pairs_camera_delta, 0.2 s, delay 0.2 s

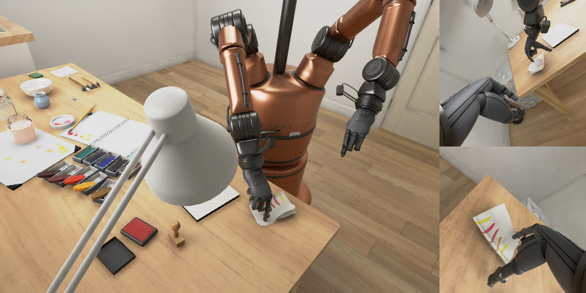R 101 156 781, -8 75 65, 39 63 -68, 57, tips 13 -11 103, 13 81 106, 5 37 62, -8 33 55. L 337 10 795, -12 83 54, 48 -43 76, 9, tips 12 -24 105, 13 -55 106, 5 -36 62, -8 -34 55. Camera 594, 3 -81 -58

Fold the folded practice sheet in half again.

R: position x=+0 y=+1 z=+1 rotation rx=+0.2 ry=+0.0 rz=+0.1 grip=-1 thumb thumb_x=+0 thumb_y=+0 thumb_z=+0 index index_x=+1 index_y=-3 index_z=+1 middle middle_x=+0 middle_y=+0 middle_z=+0 ring ring_x=+0 ring_y=+0 ring_z=+0 | L: position x=+0 y=+0 z=+0 grip=-1 thumb thumb_x=+0 thumb_y=+0 thumb_z=+0 index index_x=+0 index_y=+1 index_z=-1 middle middle_x=+0 middle_y=+0 middle_z=+0 ring ring_x=+0 ring_y=+0 ring_z=+0
